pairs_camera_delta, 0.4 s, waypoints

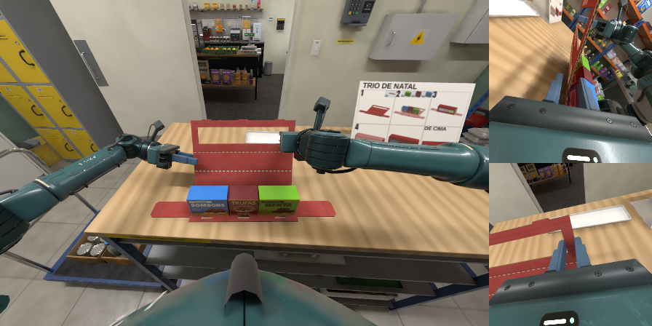R 144 -77 491, 0 -26 97, 100 0 0, 18. L -155 -10 517, 98 20 5, 0 23 -97, 30. Base. Head 0 41. Camera 446, 0 -75 -66

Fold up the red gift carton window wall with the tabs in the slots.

R: position x=+0 y=+0 z=+0 rotation rx=-0.1 ry=+0.0 rz=+0.0 grip=-18 | L: position x=+6 y=+2 z=+1 rotation rx=-0.4 ry=-0.1 rz=+0.0 | base forward=+0 left=+0 turn_left=+0.0
